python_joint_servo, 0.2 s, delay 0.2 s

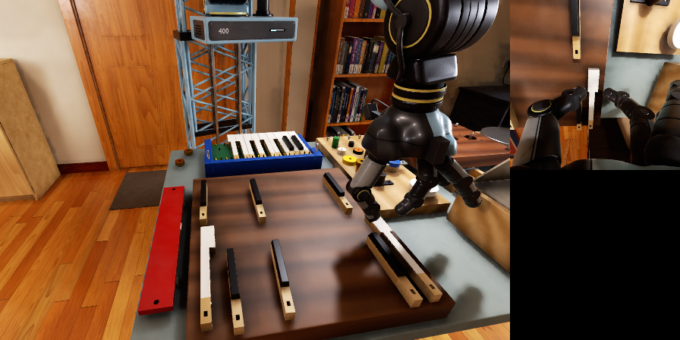R joints 7 64 6 67 -1 49 -78, 907 -31 57, 1 8 -100, 26 96 8, 30, tips 0 -27 176, 30 124 157, 0 26 178, -30 124 157. Torso joints 580. Camera 1136 -387 337, -78 37 -51, 42 91 1
arm.servo_j([0.121, 1.123, 0.109, 1.163, -0.023, 0.853, -1.368])
arm.gripper.move(0.030)
arm.move_thumb(0.000, -0.027, 0.176)
arm.move_index(0.030, 0.124, 0.157)
arm.move_middle(0.000, 0.026, 0.178)
arm.move_ring(-0.030, 0.124, 0.157)
torso.move(0.580)

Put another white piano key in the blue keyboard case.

arm.servo_j([0.122, 1.126, 0.110, 1.166, -0.023, 0.840, -1.369])
arm.move_thumb(0.000, -0.027, 0.175)
